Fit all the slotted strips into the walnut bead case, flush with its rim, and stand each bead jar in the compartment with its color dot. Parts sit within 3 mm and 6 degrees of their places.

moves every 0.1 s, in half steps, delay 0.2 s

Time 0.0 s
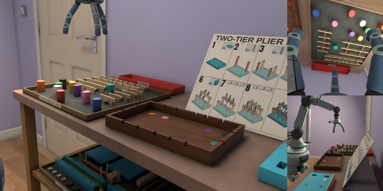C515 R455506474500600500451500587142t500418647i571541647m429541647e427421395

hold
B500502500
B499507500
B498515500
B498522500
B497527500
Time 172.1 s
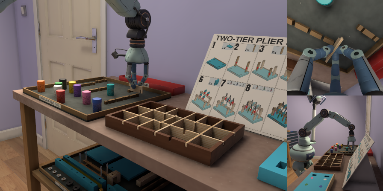C515 R495555499500600500568500574000t500489646i505504646m495504646e443452443

R517460444500482500500
R522478428498476501500
R521492427498472501500
R519496427498468501500
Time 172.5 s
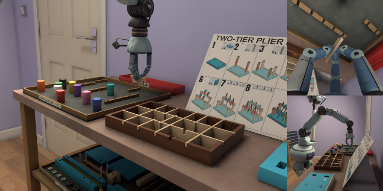C515 R498547488500600500557500582000t500489646i505504646m495504646e441444435

R518498430498466501500
R518498430498466501500
R519500432498466501500
R519500432500466500500
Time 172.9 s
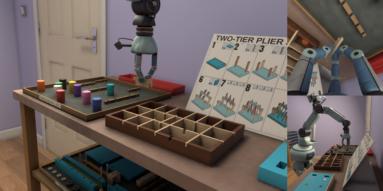C515 R503546472500600500535501594000t500489646i505504646m495504646e442440428

R519500432500468500500
R519500432497468499500
R518500430497466499500
R516500429498466501500
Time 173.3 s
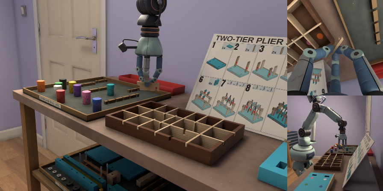C515 R507546457500600499511501599000t500489646i505504646m495504646e442437421

R517498433500466500500
R519498432499466498500
R519500432497468499500
R519500432498466501500
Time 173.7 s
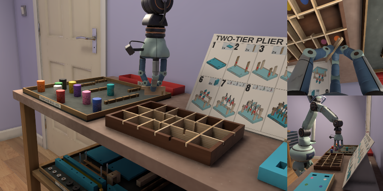C515 R511546441500600499484501599000t500489646i505504646m495504646e443435415

R521500431500466500500
R520500429499466498500
R520500429497466499500
R518500430497466499500
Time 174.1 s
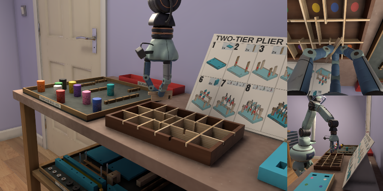C515 R515546426501600499460501591000t500489646i505504646m495504646e444435409

R519500432500468500500
R518500430500466500500
R519500432497466499500
R519502432497468499500
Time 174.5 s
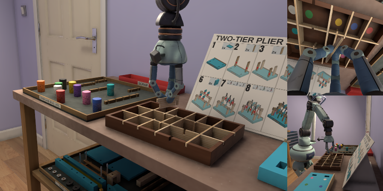C515 R519546411501600499438501578000t500489646i505504646m495504646e446435404

R518510439499474498500
R516518447500480500500
R511522461500488500500
R507524474
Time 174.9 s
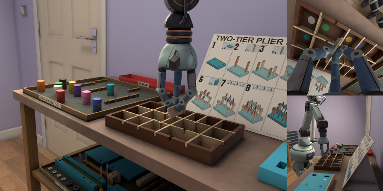C515 R522548397501600499423502564000t500489646i505504646m495504646e449437399

R504522487
R501518497
R500512500
R500510500
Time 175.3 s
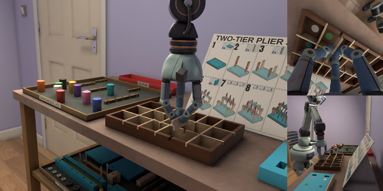C515 R523553394501600499422502563000t500489646i505504646m495504646e452439397

hold
R498504501
hold
hold
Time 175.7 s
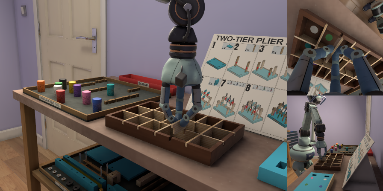C515 R523554394502600499422502563000t500489646i505504646m495504646e452440397

hold
R500502500497500499500
R499502503496500500500
R497502504497500499500
R498504501
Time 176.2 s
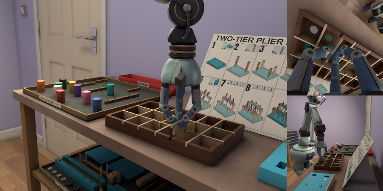C515 R523555394502600498422503563000t500489646i505504646m495504646e452440398

R499504498
R500506500
R500506500
R498508501
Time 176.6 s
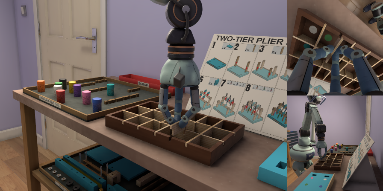C515 R523555394502600497422504563000t500489646i505504646m495504646e452440398

hold
R500506500
hold
hold
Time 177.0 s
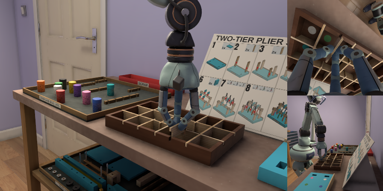C515 R523557394502600497422504563000t500489646i505504646m495504646e453441398

hold
R500502500
hold
hold
hold
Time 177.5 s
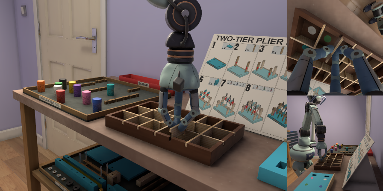C515 R523557394502600497422504563000t500489646i505504646m495504646e453441398

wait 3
R502504499
R502506499
R500506500
R500506500
R500506500
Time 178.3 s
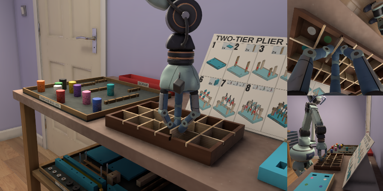C515 R523558394502600497422504563000t500489646i505504646m495504646e454441398

R500506500
R500504500
R500506500
R500506500
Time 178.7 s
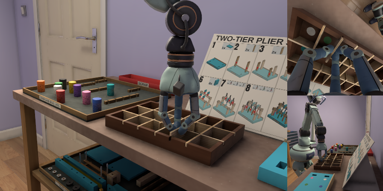C515 R523560394502600497422504563000t500489646i505504646m495504646e454442398

R498506501
R500506500
R500506500
hold
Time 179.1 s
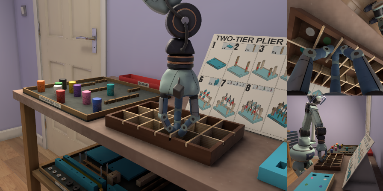C515 R523561394502600497422504563000t500489646i505504646m495504646e455442398

hold
hold
R500502500
R500504500
R500504500
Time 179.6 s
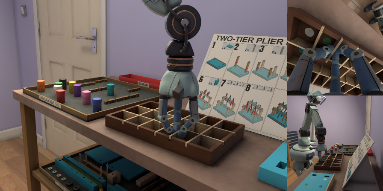C515 R523562394502600497422504563000t500489646i505504646m495504646e455443398

R500504500
hold
R503502501
R503502501
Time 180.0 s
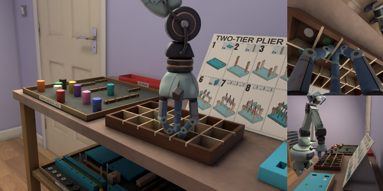C515 R523562394502600497422504563000t500489646i505504646m495504646e456443398

hold
hold
Rt500512494i486491490m514492490
Rt500501500i499500500m501500500
Rt500498500i502501500m498501500
Rt500496500i503501500m497501500
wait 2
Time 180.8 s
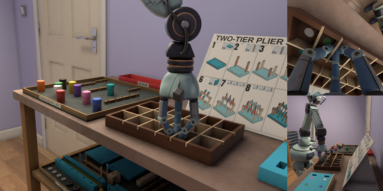C515 R523562394502600497422504563005t500486647i507506646m493505647e456443398

Rt500501500
Rt500502500i501500500
hold
Ri502500500
R500498500
R500496500t500501499m499500499
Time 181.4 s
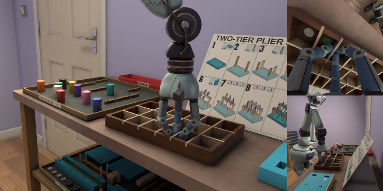C515 R523563394502600497422504563007t500486647i509506646m492506646e456443398

R500492500
R500488500t500501499i499500500
R500482500i499500500
R499478498t500501500m500500501
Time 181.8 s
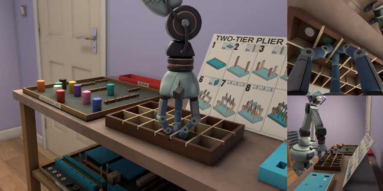C515 R523561394502600497422504563008t500486646i510506646m492506645e455443398

R499480498
hold
hold
hold
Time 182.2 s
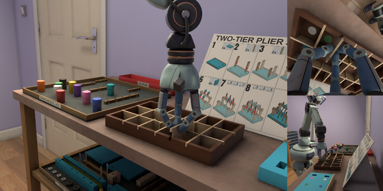C515 R523557394502600497422504563008t500487646i509506646m491506646e453441398

R495484507501502502500t500489500i511506500m488506500
R486466516502504504500t500482499i517509500m482509500
R472454528504510503500t500484500
R462452540504514503500t500492500
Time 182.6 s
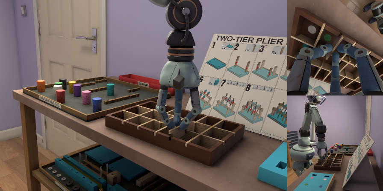C515 R522554396501600498423502564027t500477646i517511646m483511646e451439399

R451468549504518503500
R442486558503522501500
R440498562500522500500
R439502565501522502500
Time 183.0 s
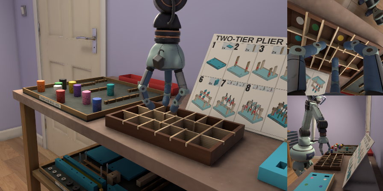C515 R511547406501600500432500574045t500469646i526515646m474515647e442432402

R440502564501522502500
R442500563501524502500
R440500564500524500500
R438498563500524500500
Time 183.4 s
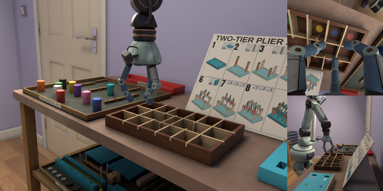C515 R498547420500600500446500584046t500469646i526515646m473515647e434427407

R438498563501522502500
R440500562501522502500
R442500563501524502500
R444500562503524501500
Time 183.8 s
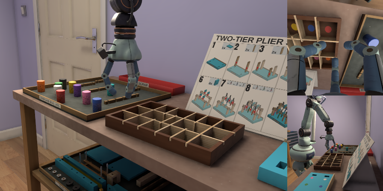C515 R485547434500600499462501593046t500469646i526515646m473515647e427424410

R440502564503524501500
R439500565501522502500
R439500565501522502500
R440500567501524502500
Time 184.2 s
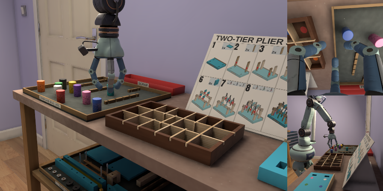C515 R472547449500600499479501598046t500469646i526515646m473515647e422423413

R442502563501524502500
R441506561501522502500
R449516550503516501500
R460524540503510501500
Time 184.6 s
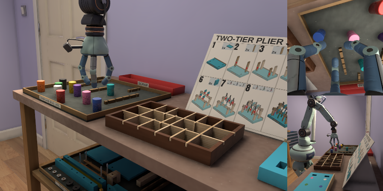C515 R459547463500600499497501600046t500469646i526515646m473515647e419423417

R474528524
R488530511
R496528504
R501522502500500500500
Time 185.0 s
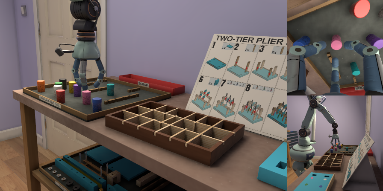C515 R453553469500600500501500600046t500469646i526515646m473515647e420425422

R502518499
R500512500
R500508500
R500506500
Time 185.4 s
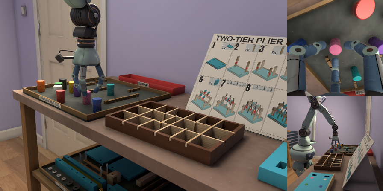C515 R453557469500600500501500600046t500469646i526515646m473515647e422427424

hold
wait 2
Rt500504500i497498500m504498500
hold
Rt500504500i497498500m504498500
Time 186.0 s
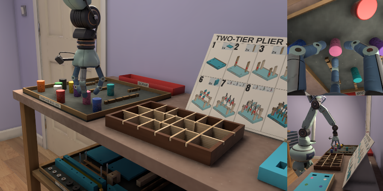C515 R453558469500600500501500600045t500469646i526515646m474515647e422427425

Rt500504500i497498500m504497500
Rt500504500i497498500m504497500
Rt500504500i497498500m504497500
Rt500504500i497498500m504498500
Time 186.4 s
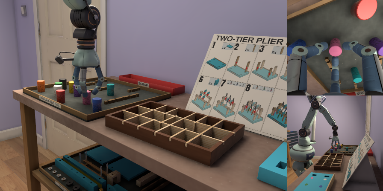C515 R453558469500600500501500600034t500475646i522513646m479512647e422427425

Rt500504500i497498500m504498500
Rt500504500i497498500m504498500
Rt500501500m503499499
Rt500505498i493496497m508496496
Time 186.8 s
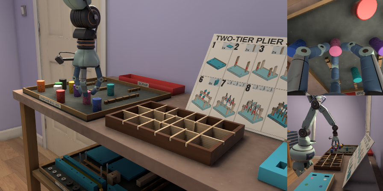C515 R453558469500600500501500600027t500479647i520511647m482510647e422427425

Rt500509496i488493494m513493493
Rt500510495i486492493m513492493
hold
hold
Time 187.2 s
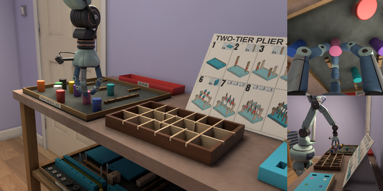C515 R453558469500600500501500600024t500480646i519511646m484509646e422427425

Ri487493494
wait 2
R500496500
R499490498
R499482498
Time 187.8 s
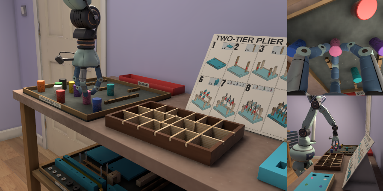C515 R453558469500600500501500600024t500480646i519511646m484509646e422427425

R500476500
R501466502
R504456498
R516446492
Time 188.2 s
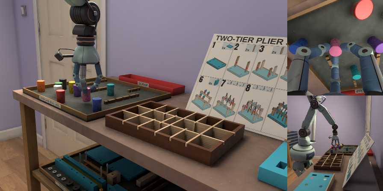C515 R453554469500600500501500600024t500480646i519511646m484509646e419425422

R533444485
R555460476
R573482467
R583496465i488492493
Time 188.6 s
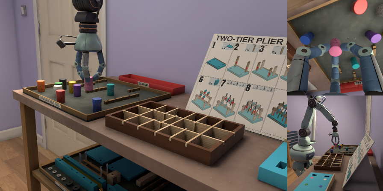C515 R458542467500600500501500600024t500480646i519511646m484509646e417422416

R587498465
R585500464
R583500465
R583500465
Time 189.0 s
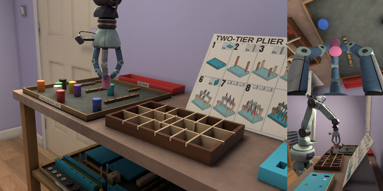C515 R476541459499600500501500600024t500479646i519511646m484509646e424425416

R587500463
R587502463
R586502461
R585502459
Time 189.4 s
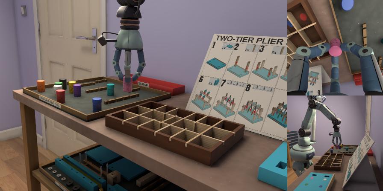C515 R495541450499600500501500600024t500479646i519511645m484509646e434430416

R583502460
R575508466
R562518475
R538526487
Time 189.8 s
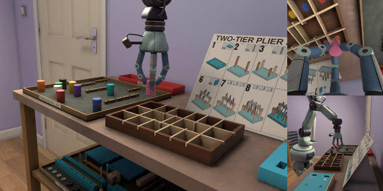C515 R513541442499600500501500600024t500479646i518511645m484509646e444436415

R517528494
R505524497
R502516499
R501510502
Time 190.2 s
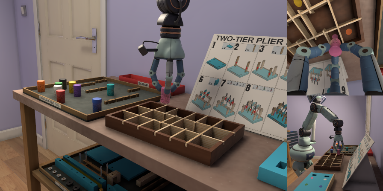C515 R520547439499600500501500600024t500479646i518511645m484509646e449441415

R499508503
hold
hold
hold
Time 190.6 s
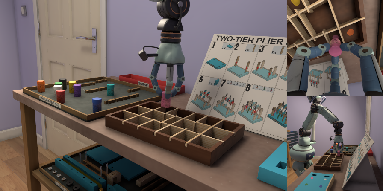C515 R520549439500600500501500600024t500479646i518511645m484509646e450441415

R499502498
R499506498
R500510500
R500514500
R500516500
